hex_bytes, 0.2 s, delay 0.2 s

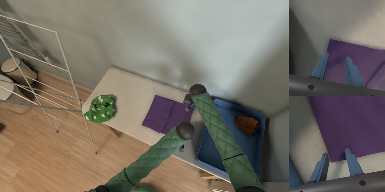R 228 923 410, 1 100 0, -90 1 43, 36. L 149 920 239, 7 98 17, -90 -1 43, 36. Base. Camera 953, -7 87 49, 100 8 0

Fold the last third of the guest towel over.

7FC8078557EE7F5800AC88187EE85980181F800AD4800800800
